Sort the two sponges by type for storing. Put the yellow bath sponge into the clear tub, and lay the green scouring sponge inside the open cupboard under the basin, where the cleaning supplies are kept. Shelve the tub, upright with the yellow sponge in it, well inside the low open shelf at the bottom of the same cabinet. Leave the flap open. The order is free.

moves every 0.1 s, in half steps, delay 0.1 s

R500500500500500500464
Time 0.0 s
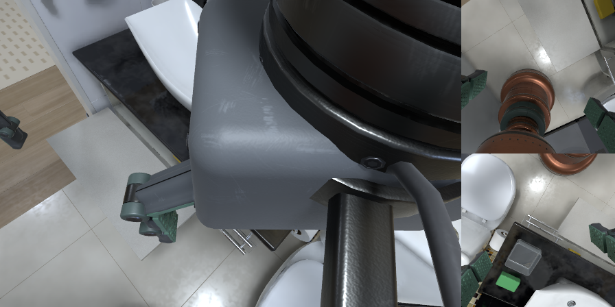C559 R510554264500600500400500498138e569528214 L411580299500600500600500501138e332544280

R507506507499508501500
R517514525495518507500
R535530547490534512500
R550544570485550519500
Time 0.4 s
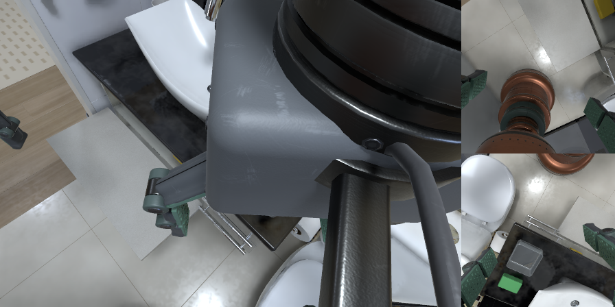C559 R512555266498600499400498504122e569529214 L411580299500600500600500501138e332544280

R562556586483564523500
R572564597480572526500
R579568599482576527500
R582570599482578527500 L499498499
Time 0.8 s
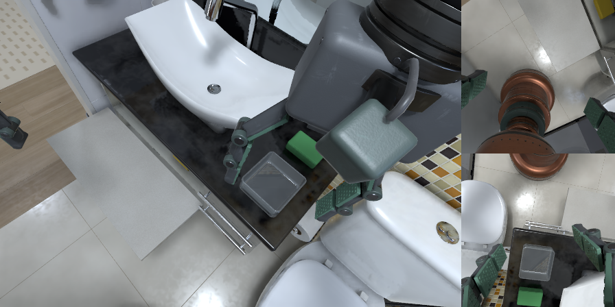C559 R522564280483598491408488538102e570531214 L411580299500600500600500502138e332544280

R582572596482578527500
R582572590483578529500
R581574586486578529500
R581574580487580531500
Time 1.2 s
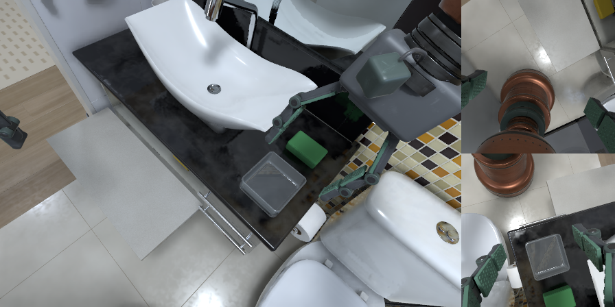C559 R533574294466594491431482570102e571536217 L411580299500600500600500502138e332544280

R581572575489580529500
R582572569490580531500
R580572565492580529500
R581572559493580531500e508518482
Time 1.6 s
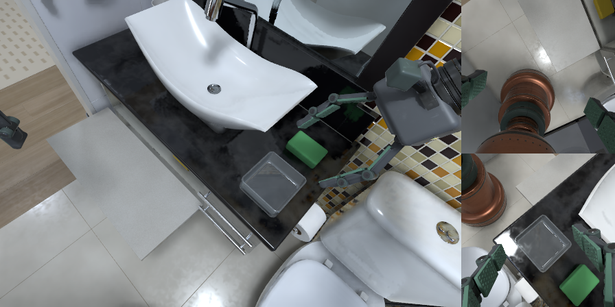C559 R548588308447585505477480595102e571542218 L411580299500600500600500501138e332544280

R580572552494580529500
R578572548496580531500
R574572543497582530500
R572572540497582530500
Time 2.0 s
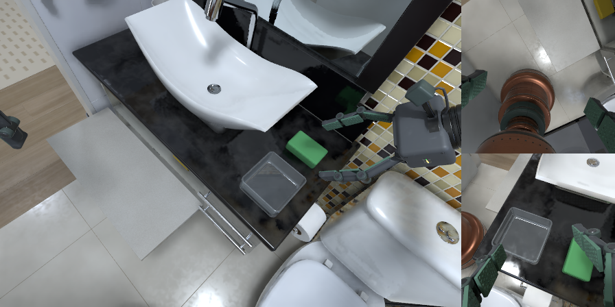C559 R561600316440575527524485596102e573545216 L411580299500600500600500502138e332544280

R568572539499582528500
R561574537500580527500
R548570532499570523500
R536560527499556517500
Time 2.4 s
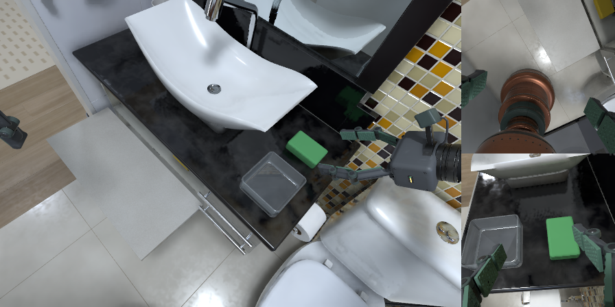C559 R572612322446567551564494576102e574546210 L411580299500600500600500502138e332544280

R522540518499538511500
R509522510
hold
hold
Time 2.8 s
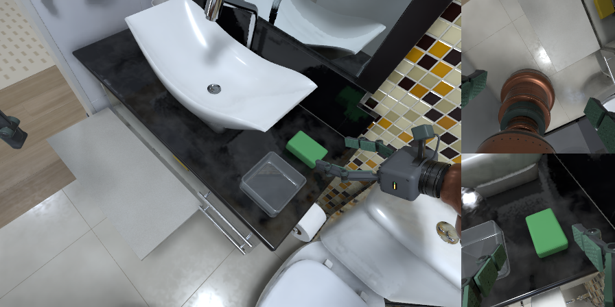C559 R575618325453564561579499562102e575547208 L411580299500600500600500502138e332544280

hold
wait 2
R497498500
hold
hold
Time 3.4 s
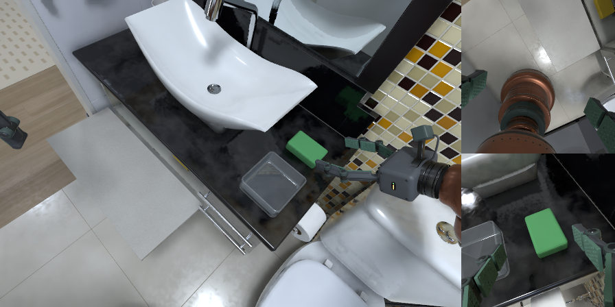C559 R575619325454564562579499561102e575547207 L411580299500600500600500501138e332544280

hold
R499500501
R492512512501504501500
R486530523503508503500
R477552540501510504500
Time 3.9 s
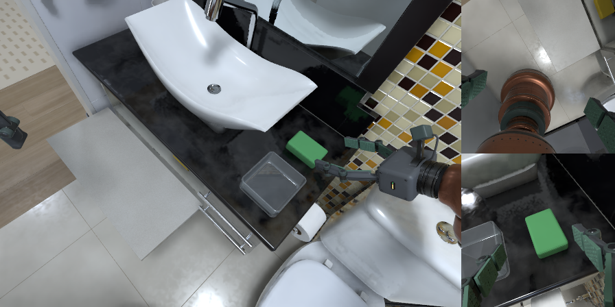C559 R575619326454564562579499561102e575547207 L411580299500600500600500501138e332544280

R471568548501510504500
R471570548
R474564540501506501500
R480550529
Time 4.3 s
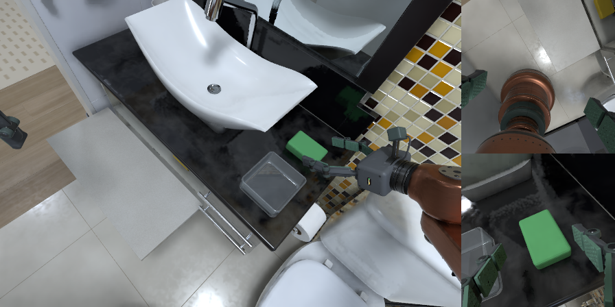C559 R571628333455562565582501557102e575554212 L411580299500600500600500502138e332544280

R485536519501502499460
R492522512501500499460
R495512507501500499460
R497506503500500500460
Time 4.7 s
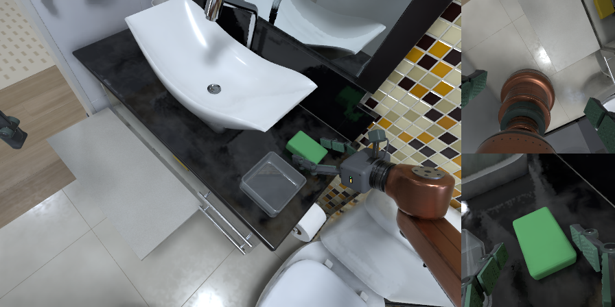C559 R568636337456561566583500556094e575560215 L411580299500600500600500501138e332544280

R497502500500500500465
hold
hold
hold
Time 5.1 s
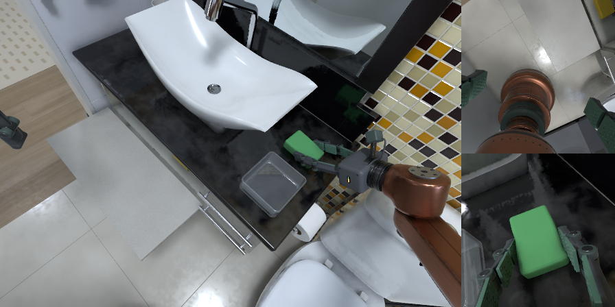C559 R568636337456561566583500556061e575561216 L411580299500600500600500502138e332544280

R500500500500500500493
hold
R500498500500500500490
R502480496500500500490
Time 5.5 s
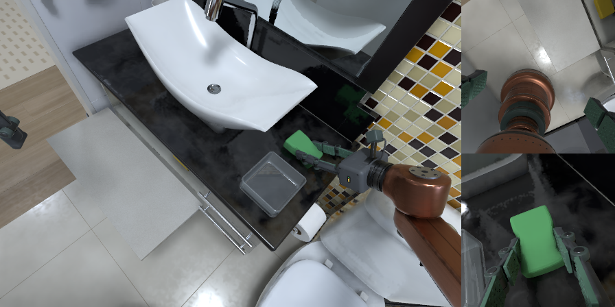C559 R568636337456561566583500556050e575561216 L411580299500600500600500502138e332544280

R503456492500500500504
R508428485
R511410476500498500500
R511414471499496501497
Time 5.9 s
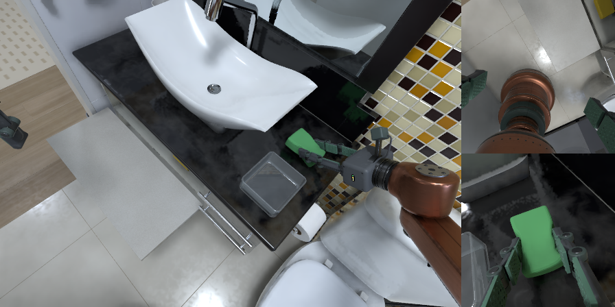C559 R569631336456561566583500556050e575557214 L411580299500600500600500502138e332544280

R510432472
R505460482
R502480490
hold
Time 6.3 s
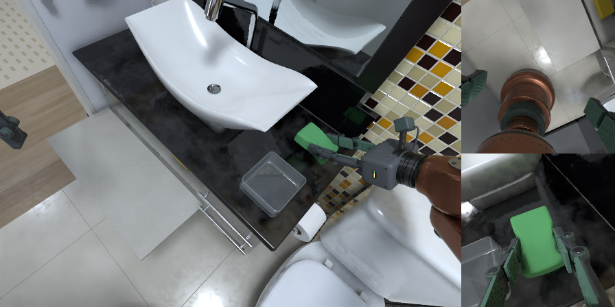C559 R571619332455562565582500557049e575550210 L411580299500600500600500502138e332544280

hold
hold
hold
hold
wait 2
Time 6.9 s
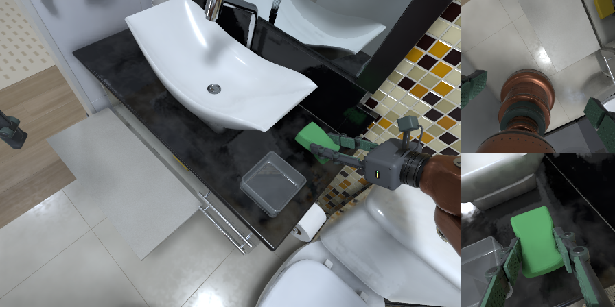C559 R571618332455561565582501557049e575549209 L411580299500600500600500501138e332544280

R501500499
hold
hold
hold
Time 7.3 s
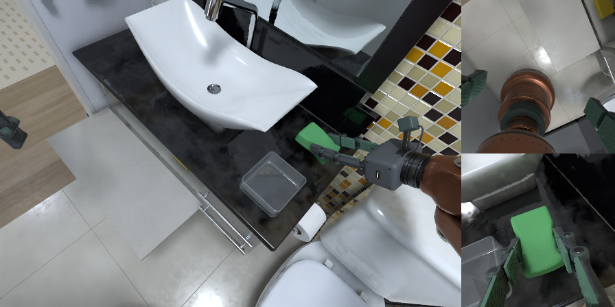C559 R571619332455561565582501557049e575549209 L411580299500600500600500501138e332544280

R478496485499494501500
R455492465497490503500
R419486441493482504500
R393484424490476507500
R369486416488472511500
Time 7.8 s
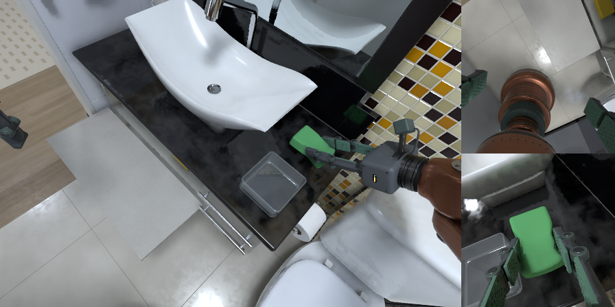C559 R565618328451562562580502561049e575546207 L411580299500600500600500502138e332544280

R354490417487470512500
R343490429489470515500
R334490443494472517500
R329492464496474520500
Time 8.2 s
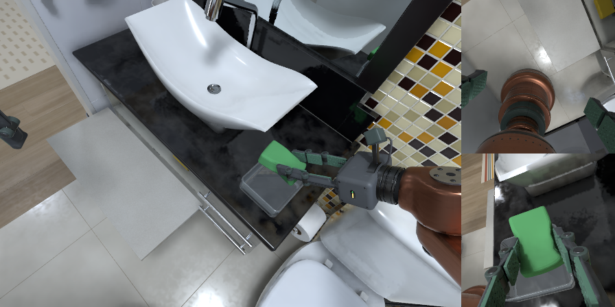C559 R543616315439562549569511571049e574539202 L411580299500600500600500502138e332544280

R328498481500478521500
R327506500502482523500e507544540
R330518512505488523500
R332530523506494522500
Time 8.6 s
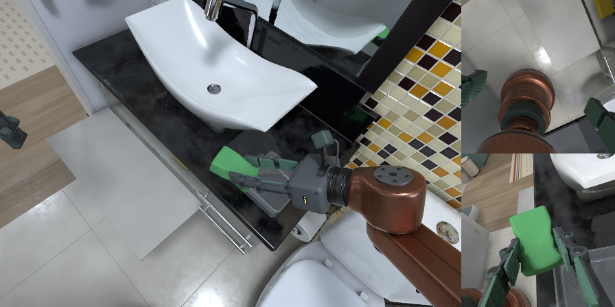C559 R516616310427556540558518579049e574542204 L411580299500600500600500502138e332544280

R336542530506498522500
R340554535506506519500
R344560539508512517500
R349570542506520513500
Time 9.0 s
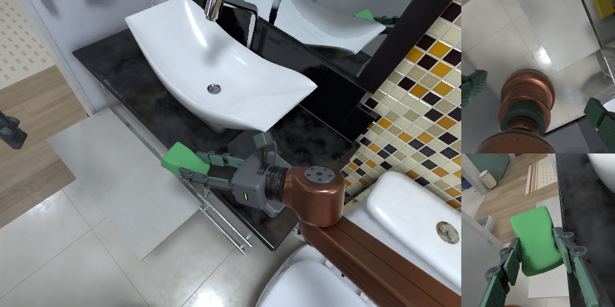C559 R489622315420545540553523582049e575555215 L411580299500600500600500501138e332544280

R355576548507526510500
R364586556505536506500
R375594565504544504500
R390598573504554502500e396740516
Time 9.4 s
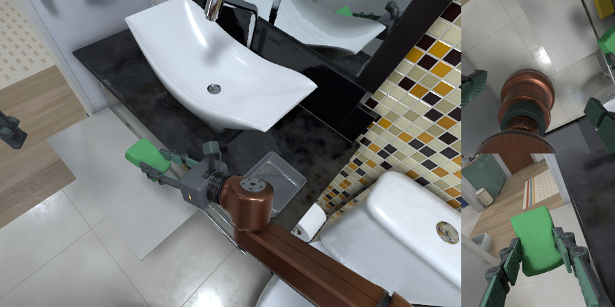C559 R465633322423538550561524576049e570581224 L411580299500600500600500502138e332544280

R407598579501562499500e365742506
R425594584500568494500e340724505
R439586588496572490500e321690514
R452576590494574487500e313648529
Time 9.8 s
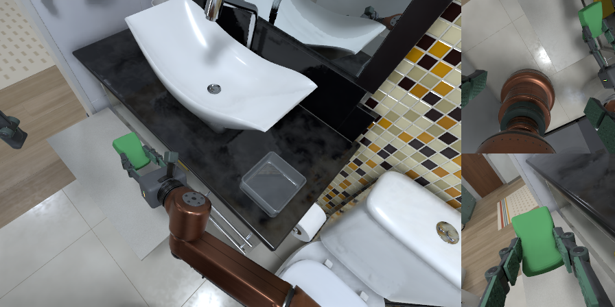C559 R448649334441537572581523554049e552617228 L411580299500600500600500501138e332544280

R460564587489574485500e310610546
R470550586487574485500e310574562
R478538585482572484500e312542576
R486524583480570483500e316512586
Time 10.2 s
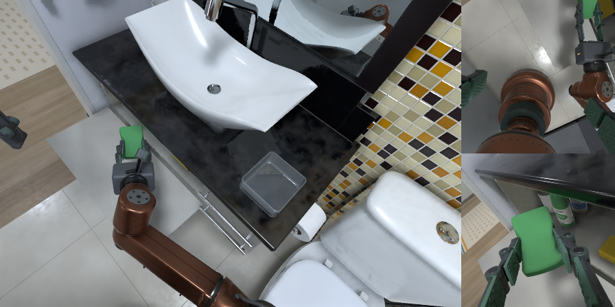C559 R440660349476544586597518518049e522638234 L411580299500600500600500501138e332544280

R492514580478566482500
R497504568480558483500
R499498552482548486500
R501498531486530491500
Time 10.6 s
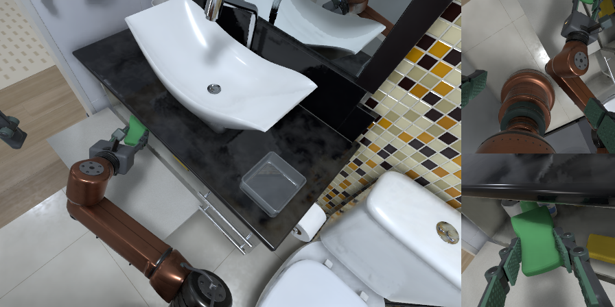C559 R438663362511554583598509481049e495638248 L411580299500600500600500502138e332543280

hold
hold
R503500500500502500500 L501500499
hold
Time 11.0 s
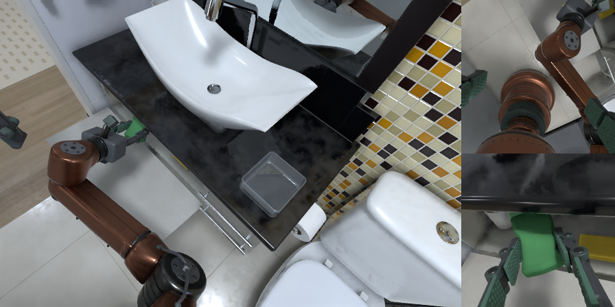C559 R438663366524558578595504468049e484634254 L411580299500600500600500501138e332544280

hold
hold
hold
hold
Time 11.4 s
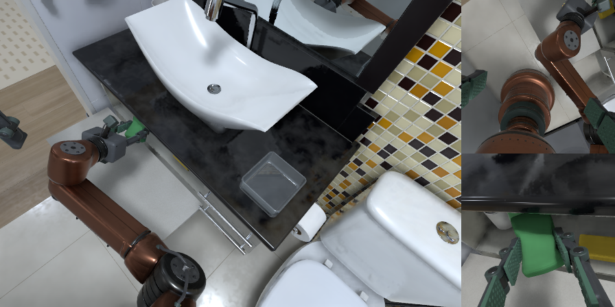C559 R438663367524558578594504467049e484634254 L411580299500600500600500502138e332544280

R501500499
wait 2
R501502499 L500502500
R501514499e504514504 L500512500e501516504
R501530499e507528507 L500528500e500532508
R500550500e509546510 L500548503e499552514
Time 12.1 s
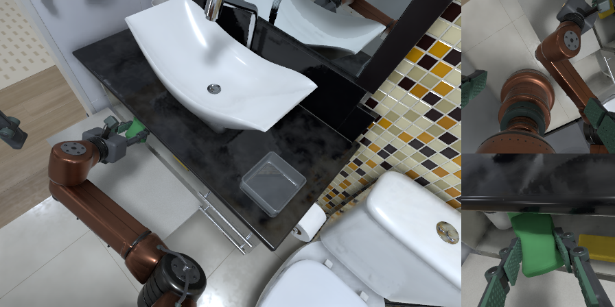C559 R438663366524558578594504467049e485634254 L411581299500600500600500501138e332544280

R500562500497500500500e509556510 L500562503e498562518
R500568500e507562510 L500566503e498568518
R499562499e507564510 L500562500e499566520
R500562500e508564509 L500560500497500500500e499566520
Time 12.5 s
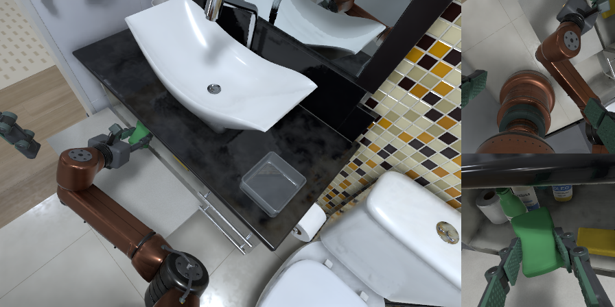C559 R439673366525559577594504467049e486643255 L411590299500600500600500501138e331553283

R500554500e509562510 L500556500e499562520
R500554500e509562510 L500554500e499562520
R500552500e508562512 L500552500500500500500e500560521
R500554500e508564512 L501552499e500562521
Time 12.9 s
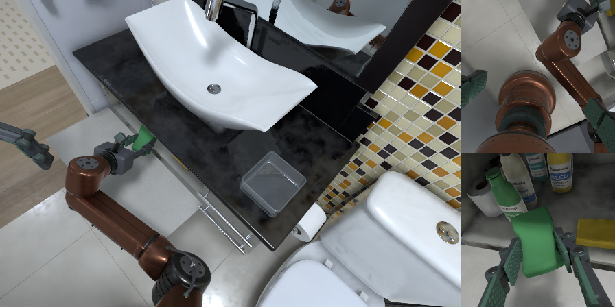C559 R439682366525559577594504467049e487653257 L411599300500600499600500502138e331564286

R500556500e508564512 L501556499e500564524
R500552500e508564512 L500554497e500562524
R500552500e509564513 L499554499e500564524
R500550500e509564513 L500552497e502562526
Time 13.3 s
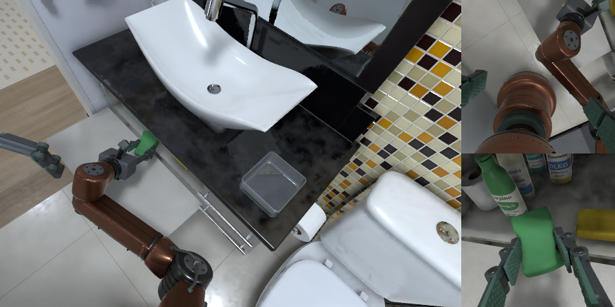C559 R438692366525559577594504467049e489663259 L411608300500600499600500502138e331574290

R500546500e511564515 L500548497e503562524
R500536500503500500500e511562517 L500538497e504556526
R500520500e509546516 L499524496501500501500e505540520
R500506500 Le506524513
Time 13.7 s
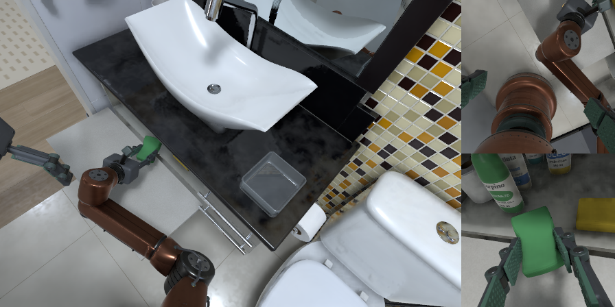C559 R438699366524559577594504467049e490674261 L411616299500600499600500502138e331584294

hold
hold
L501502499500500500500
hold
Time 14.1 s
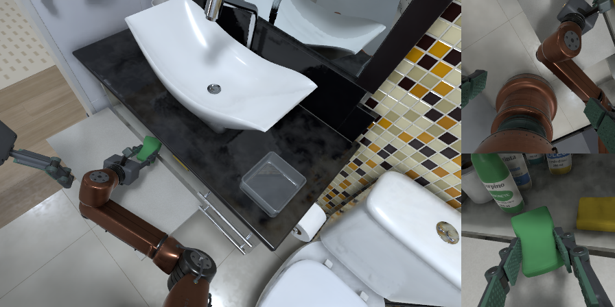C559 R438700366524558578594504467049e491677262 L411617299500600500600500502138e332587295

hold
R512502516501502499500
R528506537500504497500
R549508563502508496500
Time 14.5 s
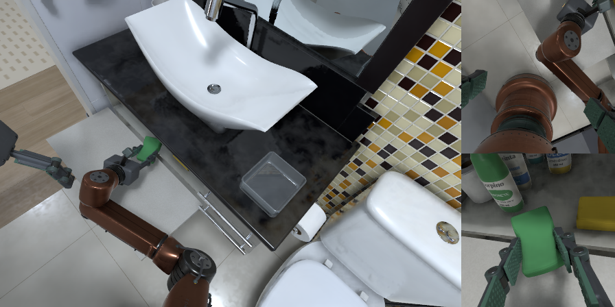C559 R439700367525558578594504467049e491677262 L411618299500600500600500502138e332587295

R564510579503508494500
R571514590503508494500
R575518594503508494500
R576518596502506496500
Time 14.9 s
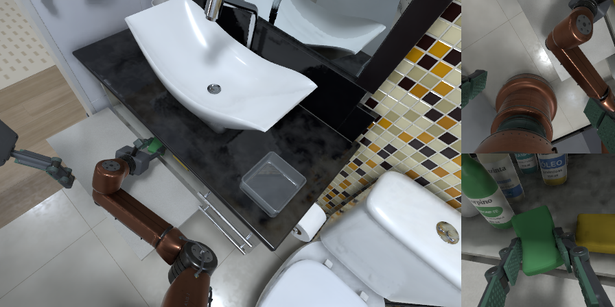C559 R447702378530556577593502463049e492673267 L411618299500600500600500502138e332587295

R575520591502506496500
R564524577
R550530560501502499500
R532534538
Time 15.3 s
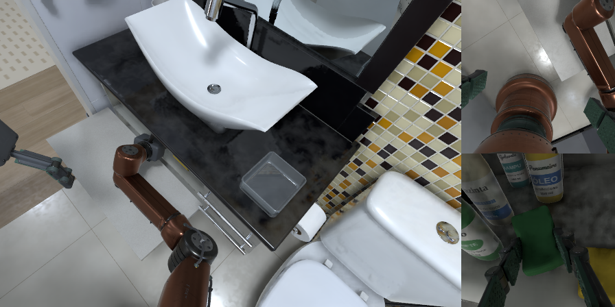C559 R459705393534555576591500459049e491667273 L411618299500600500600500502138e332587295

R517534522500500500522
R508526509
hold
hold
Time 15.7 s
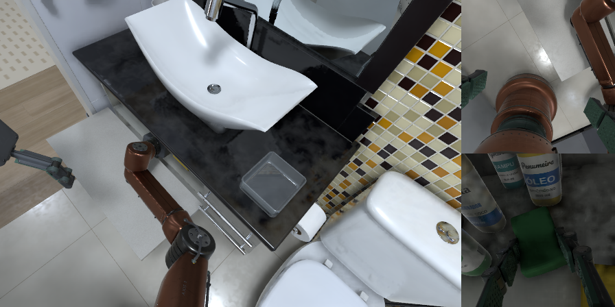C559 R464711399535555576591499459059e489665275 L411618299500600500600500502138e332587295

R500502500
R500500500
hold
hold
hold
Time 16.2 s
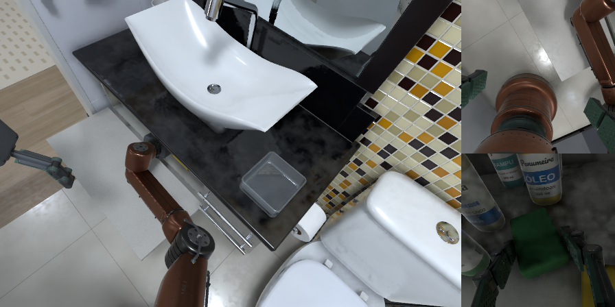C559 R464711399535555576591500459071e489665275 L411618299500600500600500502138e332587295

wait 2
R492478483
R485458462500500500540
R477442427500500500540
R477442394501502499540 L499498499
R484454369500502500540
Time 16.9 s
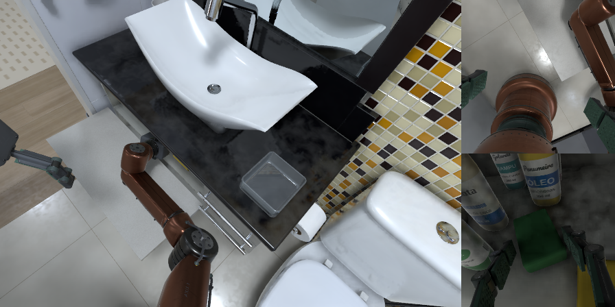C559 R462706394534555576591500459077e492667273 L411618299500600500600500502138e332587295

R494466357500504500540
R508482355496504501535
R519496358491504502500
R527508381491504502500
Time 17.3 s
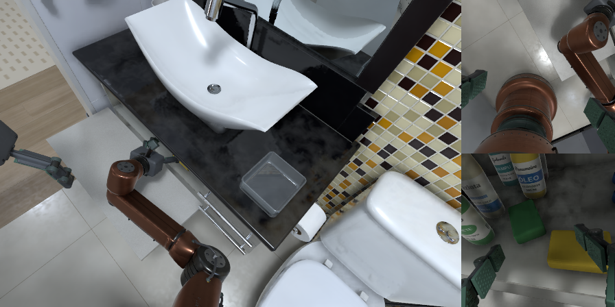C559 R460700372534555576591500459111e501675262 L411618299500600500600500502138e332587295

R527512408491504502500
R520510444
R510506472
hold
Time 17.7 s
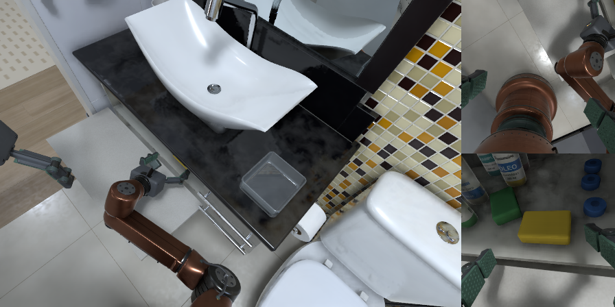C559 R464701356534559573590500457128e507680252 L411618299500600500600500502138e332587295

hold
hold
hold
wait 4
R508510512499498501500
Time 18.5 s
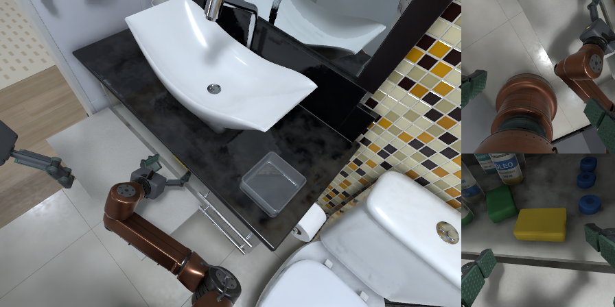C559 R464701355535559573590500457128e507680252 L411618299500600500600500502138e332587295

R517522528497498503500
R530538545496496501500
R537546558497496503500
R535546560
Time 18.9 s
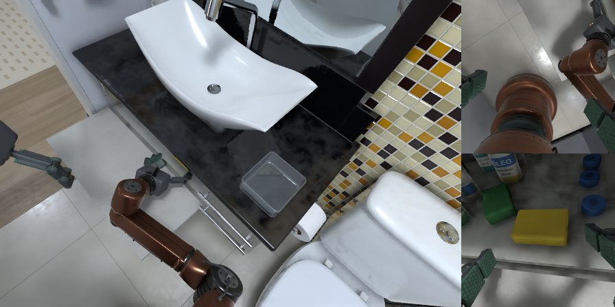C559 R467705359534561572591499458128e508680253 L411618299500600500600500502138e332587295

R530540554
R521530543499500501500
R515520532500500500460
R509510522500500500460
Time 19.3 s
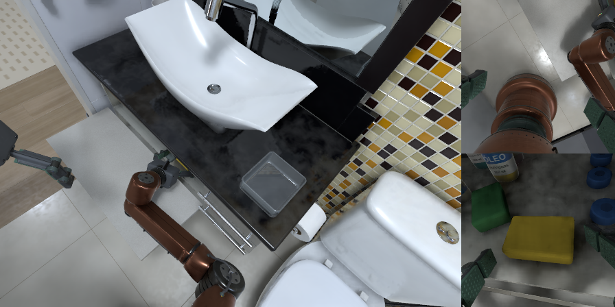C559 R472712368533561572591500458128e510677255 L411618299500600500600500502138e332587295

R504506510500500500460
R501502504500500500460
hold
R500500500
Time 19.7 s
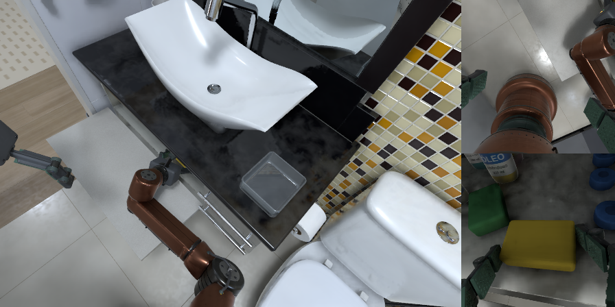C559 R473713370533561572591500458103e509677257 L411618299500600500600500502138e332587295

hold
hold
hold
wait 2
R494482484
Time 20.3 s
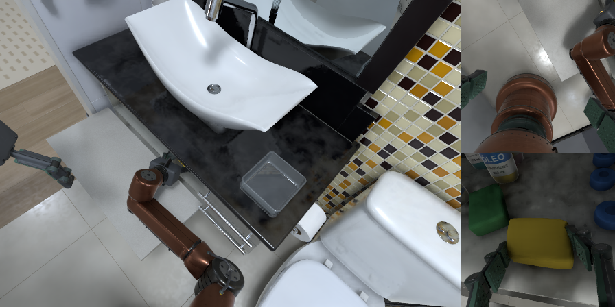C559 R473713370533561572591500458085e509677257 L411618299500600500600500502138e332587295

R485466468
R463462439499506501500
R446470417499514501500
R430482399499520501500
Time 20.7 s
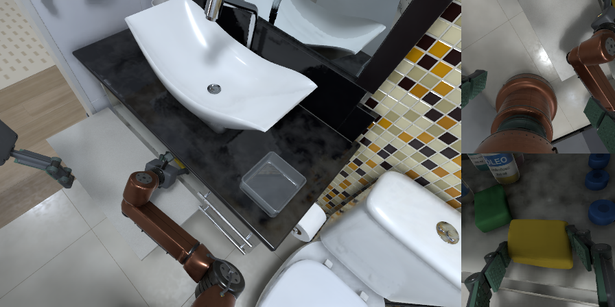C559 R470709364534562571590500457084e509677255 L411618299500600500600500502138e332587295

R423488392499524501500
R420494389496524501500
R423498392496524501500
R431506406496518501500
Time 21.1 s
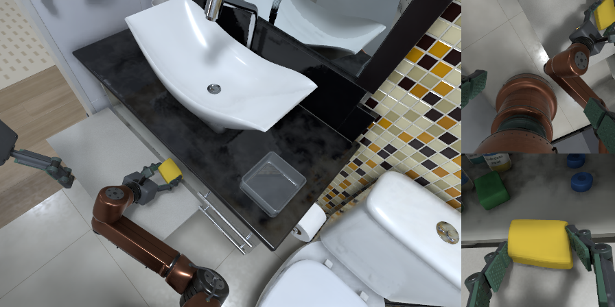C559 R458707347541563566585500447084e500683251 L411618299500600500600500502138e332587295

R444516421
R460524444
R473526462500504500539
R484520479500502500500
